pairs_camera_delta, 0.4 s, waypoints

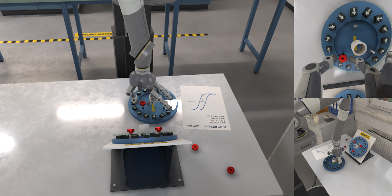R -20 15 1151, -1 73 68, 99 12 -12, 33, tips 0 -29 176, 30 125 157, 0 27 178, -30 124 157. Base. Camera 1600, 1 -73 -69

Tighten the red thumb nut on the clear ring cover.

position x=+0 y=+0 z=+0 rotation rx=+0.0 ry=+0.0 rz=+0.0 grip=-10 thumb thumb_x=+0 thumb_y=+5 thumb_z=+0 index index_x=+0 index_y=-1 index_z=+0 middle middle_x=+0 middle_y=-6 middle_z=+0 ring ring_x=+0 ring_y=-1 ring_z=+0 | base forward=+0 left=+0 turn_left=+0.0
